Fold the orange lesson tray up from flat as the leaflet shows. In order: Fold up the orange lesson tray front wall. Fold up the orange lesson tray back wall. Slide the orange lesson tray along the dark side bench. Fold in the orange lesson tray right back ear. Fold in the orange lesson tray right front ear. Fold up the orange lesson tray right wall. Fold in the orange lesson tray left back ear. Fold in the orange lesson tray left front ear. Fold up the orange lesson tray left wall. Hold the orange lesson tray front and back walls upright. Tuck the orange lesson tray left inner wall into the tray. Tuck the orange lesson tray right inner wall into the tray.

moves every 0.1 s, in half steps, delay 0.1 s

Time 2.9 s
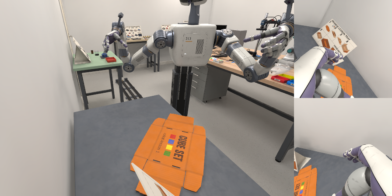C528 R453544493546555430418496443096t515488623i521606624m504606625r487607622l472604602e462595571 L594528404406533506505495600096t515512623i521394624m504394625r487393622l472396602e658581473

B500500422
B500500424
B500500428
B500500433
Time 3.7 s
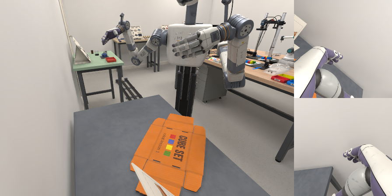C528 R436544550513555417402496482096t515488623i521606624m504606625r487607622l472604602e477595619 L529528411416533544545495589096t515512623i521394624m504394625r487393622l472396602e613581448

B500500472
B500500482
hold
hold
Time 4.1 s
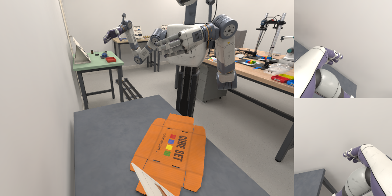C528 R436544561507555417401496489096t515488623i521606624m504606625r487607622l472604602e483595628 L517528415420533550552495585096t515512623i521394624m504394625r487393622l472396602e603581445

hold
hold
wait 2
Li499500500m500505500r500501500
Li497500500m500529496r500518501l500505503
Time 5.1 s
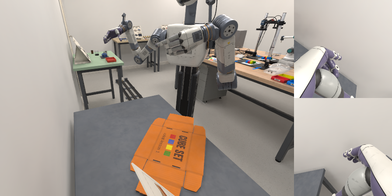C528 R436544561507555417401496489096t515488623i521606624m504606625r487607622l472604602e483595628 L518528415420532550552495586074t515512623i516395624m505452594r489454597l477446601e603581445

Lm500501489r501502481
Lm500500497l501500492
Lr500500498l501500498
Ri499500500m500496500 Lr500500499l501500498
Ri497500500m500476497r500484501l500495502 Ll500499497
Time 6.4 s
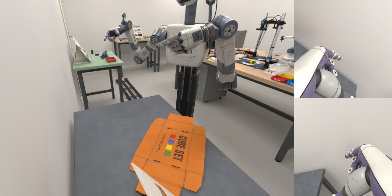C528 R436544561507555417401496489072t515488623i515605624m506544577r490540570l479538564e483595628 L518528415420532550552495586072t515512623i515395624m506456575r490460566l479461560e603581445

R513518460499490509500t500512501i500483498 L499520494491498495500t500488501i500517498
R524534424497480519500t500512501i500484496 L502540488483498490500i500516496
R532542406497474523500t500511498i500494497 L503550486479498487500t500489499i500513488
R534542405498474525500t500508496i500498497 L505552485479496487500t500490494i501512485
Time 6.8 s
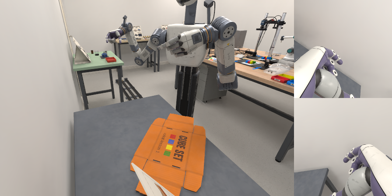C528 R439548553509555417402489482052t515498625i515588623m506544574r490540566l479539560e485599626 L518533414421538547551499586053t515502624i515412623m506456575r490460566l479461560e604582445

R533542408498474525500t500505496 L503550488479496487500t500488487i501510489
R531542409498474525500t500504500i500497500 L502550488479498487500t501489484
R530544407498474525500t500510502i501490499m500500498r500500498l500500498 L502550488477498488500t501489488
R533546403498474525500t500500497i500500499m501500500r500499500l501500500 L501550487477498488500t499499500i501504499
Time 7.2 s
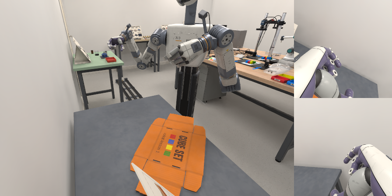C528 R446557533515556419411472464043t515507621i515586620m506544574r490540566l479539560e488606620 L518544411424552539549507587032t516487612i516425608m506456575r490460566l479461560e609585446

R535544403497476523500t499498496m500500501 L502548484479496487500t499494501i502511496m500500497r500499498l500500498
R537544402498476525500m500500501r500500501l500500501 L503550486479496487500t500498498i500502500m500501500r500500499l501500500
R537546402498474525500t500498499 L503552486479496487500t501499496m500500501
R535548403499474524500 L503552486479498487500r500500501l500500501
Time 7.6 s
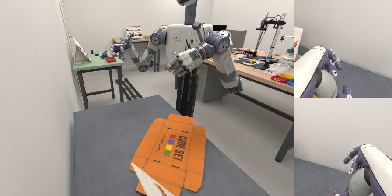C528 R453567512520558421426456449041t515508619i515585619m506544574r490540566l479539560e488610614 L519555407429565527548517586021t516480609i517432606m506456573r490460565l479461559e613589448

R533544403499474524500 L502550488479498487500t501498499i500498500
R532542402498474525500 L502550490479496487500t500497500
R533542399497474523500 L503550488479496487500
R533542399497476523500 L503550486479498487500
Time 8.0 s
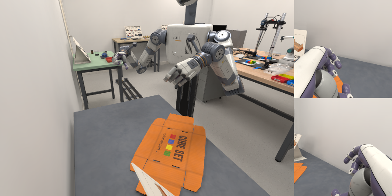C528 R461576491525561425447444437042t515507618i515586619m506544574r490540566l478539560e482611605 L520567404435575515549525584022t517479606i517428608m506456575r490460566l478461560e617592450

R532544402498476525500 L503552488479498487500
R530546402498474525500 L503556488477496488500
R527544406499474524500e465494428 L503554488477496488500
R527544406499476524500 L503552488479498487500
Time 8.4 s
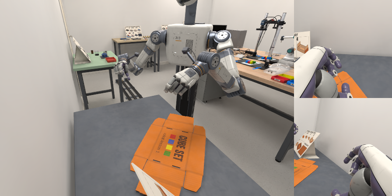C528 R468585470528564429471435430042t515507618i515586619m506544574r490540566l478539560e473611592 L521578401443582501550534580022t516479607i517428608m506456575r490460566l478461560e620595452

R533544403497476523500 L503552488479498487500
R536544405498476520500 L503550486480496489500
R535544403500480520500 L503554486480496489500
R534544401499482518500 L505558485480498489500
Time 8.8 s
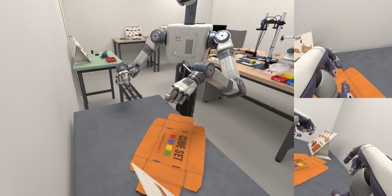C528 R476595449530568433495431428042t515507618i515586619m506544574r490540566l478539560e468609574 L522590398451586487552541575022t516479607i517428608m506456575r490460566l478461560e623599455

R534544401498484516500 L505564485483498490500
R531544404498484516500 L504564483483498490500
R530544402498484516500 L503566486483498490500
R529544401498484516500 L503566486483496490500
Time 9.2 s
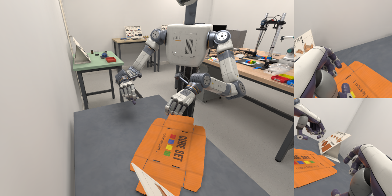C528 R483604429530571436513431429042t515507618i515586619m506544574r490540566l478539560e470608554 L523603394458587475554546570022t516479607i517428608m506456575r490460566l478461560e625603459

R528544403500484515500 L504566483483496490500
R530544411500486515500 L502562484485498491500
R520528444499492509500 L502540490491500493500
R507512480500496504500 L501514497
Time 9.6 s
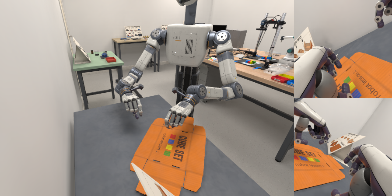C528 R490613408529574439529433432042t515507618i515586619m506544574r490540566l478539560e478604533 L524617390465586463556551565022t516479607i517428608m506456575r490460566l478461560e624607464

hold
hold
hold
hold
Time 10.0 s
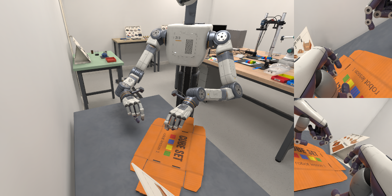C528 R490615406529574440532433433042t515507618i515586619m506544574r490540566l479539560e479603530 L524619390466586462557551564022t516479607i517428608m506456575r490460566l478461560e624607464

L501500497
R500500500 L501500497
hold
hold
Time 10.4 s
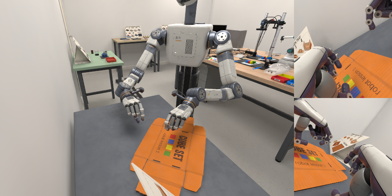C528 R490615406529574440532433433042t515507618i515586619m506544574r490540566l478539560e479603530 L524619389466586462557551564022t516479607i517428608m506456575r490460566l478461560e624607464

R518514501500502500500 L522522501
R535528500 L541544504499500503500
R542536502500502500500 L535550505
R537534500 L519546503
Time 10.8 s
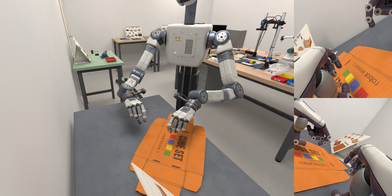C528 R494618406528574439531433432042t515507618i515586619m506544574r490540566l478539560e481605530 L528623389466586462557551564022t516478607i517428608m506456575r490460566l478461560e628609466

R527530497 L504546500
R522526495 L499548503
R519518490 L498552501t501501500
R523510484 L494550496t502504501
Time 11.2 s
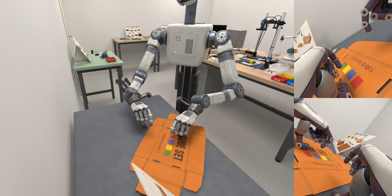C528 R501624406528574439531433433042t515507618i515586619m506544574r490540566l478539560e486607531 L530628390465585461557552564019t515476606i517428608m506456575r490460566l478461560e630610469

R522506480 L491548495t504506501
R524506481 L490548496t505507502
R533506480 L490548496
R536508478t507504499 L490548498t508507502
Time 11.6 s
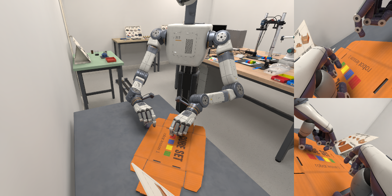C528 R504624405527575439531434432046t510504619i515586619m506544574r490540566l479539560e487607529 L530628391467586462558550564019t512475605i517428608m506456575r490460566l478461560e629610468

R532508478t511506499 L492548497
Rt515508499 Lt511507502
Rt517509499 Lt512507502
Rt519510499 Lt514507502
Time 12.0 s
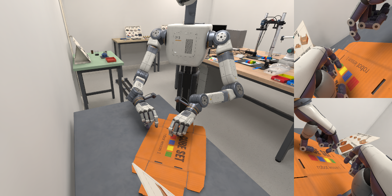C528 R506624404525576440532435432047t503502618i515586619m506544574r490540566l479539560e487607528 L529628391468587462559550564020t509477605i517428608m506456575r490460566l478461560e629609467

R522508486t521511499 L495548498t515507502
R524506490497500493500t522512498 Lt516507502
R525504494t522512498
R527502493t524511497 Lt517507501
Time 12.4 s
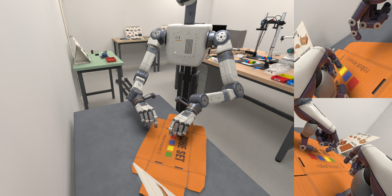C528 R505624404525576439532435432045t505505619i515586619m506544574r490540566l478539560e487607529 L529628391468587462559550563021t510478606i517428608m506456575r490460566l478461560e629609467

Rt525511496
R529496487496498491500t526511496
R532492489t526511495 Lt517506500
R534490488t525511495
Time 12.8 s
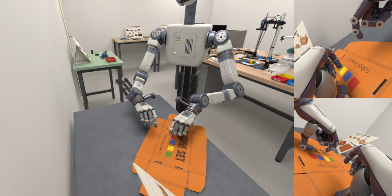C528 R505624405525575438532434433043t508507619i515586619m506544574r490540566l479539560e487608530 L530628390468587462560549563022t511479606i517428608m506456575r490460566l478461560e629609467

R536490487t525511495 Lt517505500
R538488486 Lt516504500
R539486485
R543482484
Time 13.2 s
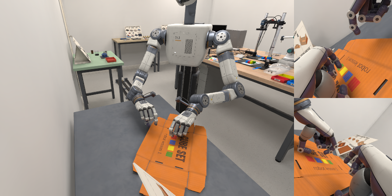C528 R505621405525575438533433433041t509508618i515586619m506544574r490540566l478539560e486607530 L530628390468587462560549563022t511479606i517428608m506456575r490460566l478461560e630608466

R547482482 Lt516504500
R541496483t523507497
Rt519501500
Rt514494502 Lt515504501
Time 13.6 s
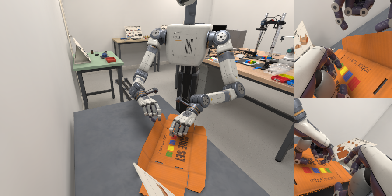C528 R510614403526574438532432434028t520521613i515586619m506544574r490540566l479539560e486606528 L530628390468587462560550563021t512478605i517428608m506456575r490460566l478461560e630609466

Rt512488503
Rt508482504 Lt514505501
R507520495t508479504
R491506499504502498500t504477503
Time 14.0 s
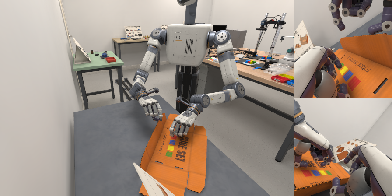C528 R511613403528573437531432434024t525525613i515586619m506544574r490540566l479539560e487606527 L530628390468587462559550563021t512478606i517428608m506456575r490460566l478461560e629609467

R475500502t501476503
R465520504t498481501 Lt514506501
R458540503502502499500t491498501
R472558501t493505501
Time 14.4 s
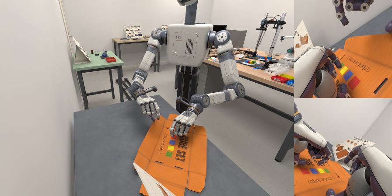C528 R507613404527574438530433433049t525501617i515586619m506544574r490540566l479539560e485606529 L530628390468587462559550563021t513477605i517428608m506456575r490460566l478461560e629609467

R491558495500500500500t493507501
R512542486 Lt513507500
R524520479
R526502480
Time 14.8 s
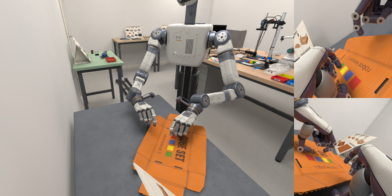C528 R505623404527574438530433432043t516507618i515586619m506544574r490540566l479539560e488608530 L530628390468587462559550563021t514478606i517428608m506456575r490460566l478461560e629609467

R526490485 Lt512508500
R520478485
R521472482
R524470475499502498500 Lt512508500
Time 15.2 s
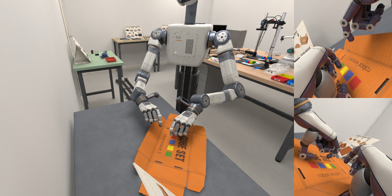C528 R511621402527574439530433432043t514507618i515586619m506544574r490540566l479539560e489607527 L530628390467587462559550563022t514478606i517428608m506456575r490460566l478461560e629609467

R525472468499504498500
R526476459499508498500t501503500 L493546503t511509500
R527482452497514499500t501505500 L497544503
R529496444499520498500 L499542503
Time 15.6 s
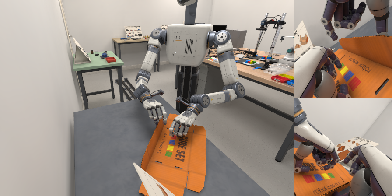C528 R516614397525574437528432432046t514504619i515586619m506544574r490540566l479539560e492605523 L530628390467587462559550563022t514479606i517428608m506456575r490460566l478461560e629609466

R528508443499526498500t503506499e557492465 L501540502
R526518443499530498500e569494468 L503536501t510510500
R520522455500526500500t505503499e570498475 L503536501t508510500
R505508487504512500500e525502494
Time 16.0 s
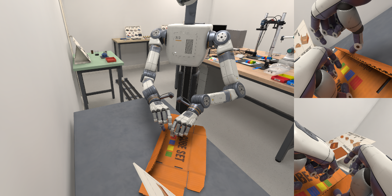C528 R521614386514573433516432429040t513509618i515586619m506544574r490540566l479539560e502603516 L531628389467587462559550564021t517478606i517428608m506456575r490460566l478461560e630609467

R486492519509498501500t505499500e471506514
R472488536509496501500e442508527 Lt505510500
R466490543507500501500t503497501e441512534 L498530505t504510500
R462492544509506501500t502497501 L499506503t504510500
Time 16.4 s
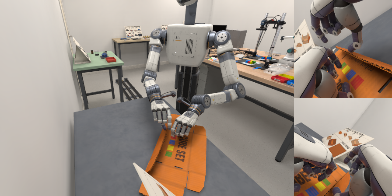C528 R519612389512576436514435425039t516511618i515586619m506544574r490540566l479539560e500604517 L531628389466586462558551564021t518478606i517428608m506456575r490460566l478461560e631609467

R466486538513510501500 L499480503
R490464524513514501500t501498500e512506503 L498452501t502507499e505490491
R510448509512516502500t499499500e513490486 L500440500t498498499
R512462503t498500500e506488484 L503462501t496494499
